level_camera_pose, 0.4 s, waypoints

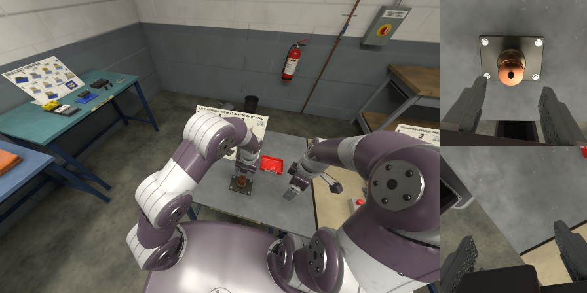R 282 536 252, 0 100 1, 62 -1 78, 94. L 118 633 364, 0 100 0, 90 0 -44, 62. Base. Camera 770, 0 76 65, 100 0 0
R571634313500600501562499578094 L530658341500600500590500456062 B500500500

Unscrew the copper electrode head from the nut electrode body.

R571634313501600500562500578094 L529664341500600500590500457056
